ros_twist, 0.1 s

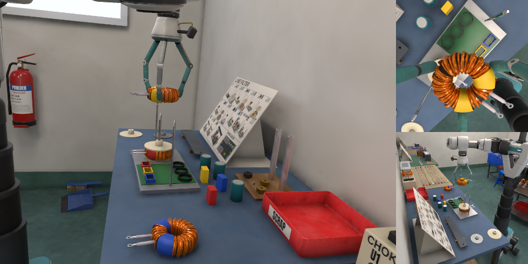R 443 -192 241, -1 0 -100, -100 6 1, 84, tips 0 -48 199, 43 26 200, -41 24 199. Base. Camera 97 -971 373, 50 82 -27, 86 -50 9

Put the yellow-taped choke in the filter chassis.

twist: {linear: {x: 0.057, y: 0.165, z: -0.088}, angular: {x: -0.01, y: 0.02, z: -0.16}}
gripper: {position: 0.069}
thumb: {thumb_x: 0.000, thumb_y: 0.000, thumb_z: 0.000}
index: {index_x: 0.000, index_y: 0.000, index_z: 0.000}
middle: {middle_x: 0.000, middle_y: 0.000, middle_z: 0.000}
cmd_vel: {linear: {x: 0.000, y: 0.000}, angular: {z: 0.00}}
